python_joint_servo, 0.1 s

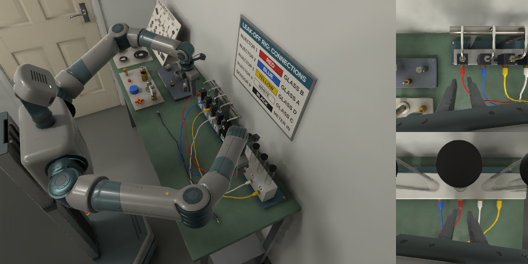R joints 102 41 -106 86 -86 79 -128, 709 -297 80, 11 -2 -99, -14 -99 0, 29. L joints 107 32 -102 85 -82 85 -119, 706 199 156, 12 2 -99, 15 -99 0, 29. Torso joints 680. Base. Camera 276 -831 1129, 27 59 -76, 91 -42 -1
right.servo_j([1.779, 0.718, -1.847, 1.504, -1.499, 1.371, -2.227])
right.gripper.move(0.029)
left.servo_j([1.868, 0.557, -1.789, 1.492, -1.424, 1.475, -2.084])
left.gripper.move(0.029)
torso.move(0.680)
base.move(0.000, 0.000, 0.000)

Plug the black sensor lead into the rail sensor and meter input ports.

right.servo_j([1.821, 0.777, -1.856, 1.611, -1.504, 1.408, -1.981])
left.servo_j([1.901, 0.604, -1.804, 1.623, -1.421, 1.491, -1.801])
